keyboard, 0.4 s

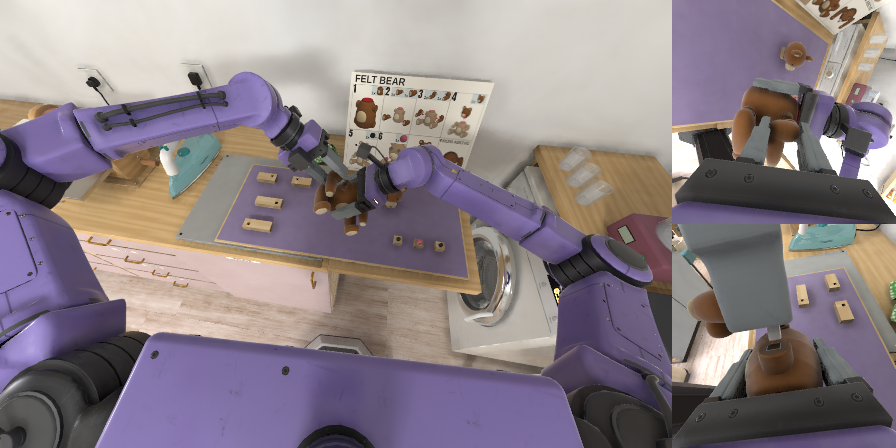R 10 468 363, -76 64 8, 10 0 99, 79. L -3 382 366, 65 76 -8, 76 -65 -7, 38. Base. Head 6 58. Camera 617, 0 85 53, 100 0 0

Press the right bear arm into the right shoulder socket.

R> x10 L> f3 s3 i1 x10
